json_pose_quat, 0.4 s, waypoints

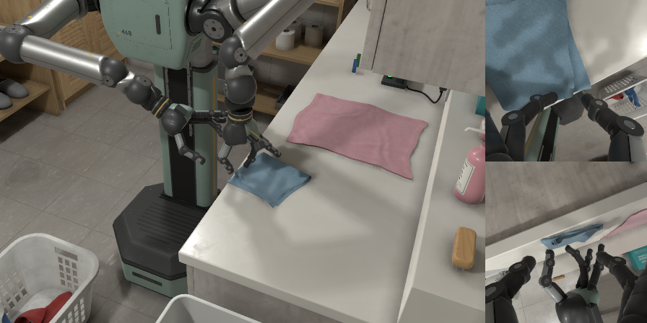R 362 340 966, -6 84 -54, -96 11 27, 82, tips 0 -51 145, 23 103 129, 0 49 146, -23 103 129. L 379 436 944, -3 2 -100, 80 -60 -3, 30, tips 0 29 145, 23 -103 129, 0 -19 147, -23 -102 129. Camera 1322 825 1759, -73 -30 -62, -40 92 3
{"right": {"position": [0.362, 0.340, 0.966], "rotation": [0.268, -0.535, 0.694, 0.400], "gripper": 0.082, "thumb": [0.000, -0.051, 0.145], "index": [0.023, 0.103, 0.129], "middle": [0.000, 0.049, 0.146], "ring": [-0.023, 0.103, 0.129]}, "left": {"position": [0.379, 0.436, 0.944], "rotation": [0.015, -0.894, -0.448, 0.008], "gripper": 0.030, "thumb": [0.000, 0.029, 0.145], "index": [0.023, -0.103, 0.129], "middle": [0.000, -0.019, 0.147], "ring": [-0.023, -0.102, 0.129]}}

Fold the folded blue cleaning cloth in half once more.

{"right": {"ring": [-0.023, 0.102, 0.129]}, "left": {"position": [0.381, 0.434, 0.923], "rotation": [0.015, -0.892, -0.451, 0.009], "gripper": 0.025, "thumb": [0.000, 0.022, 0.145], "index": [0.023, -0.103, 0.130], "middle": [0.000, -0.020, 0.147], "ring": [-0.023, -0.102, 0.130]}}
